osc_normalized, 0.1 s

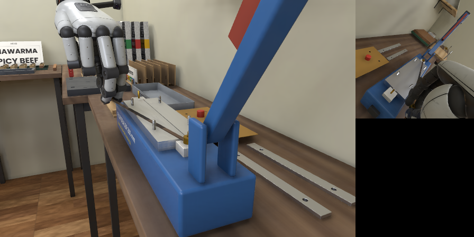R 487 32 89, 3 -14 -99, 20 -97 15, 2, tips 21 55 176, 34 78 178, 9 78 177, -14 60 80, -31 59 72. Base. Camera 411 -507 205, 37 88 -31, 92 -39 0

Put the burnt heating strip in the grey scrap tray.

[0.000, 0.001, 0.011, -0.007, 0.001, 0.000, 1.00, 0.000, 0.000, 0.000, 0.000, 0.000, 0.000, 0.000, 0.000, 0.000, 0.000, 0.000, 0.000, 0.000, 0.000, 0.000, 0.000, 0.000, 0.000]
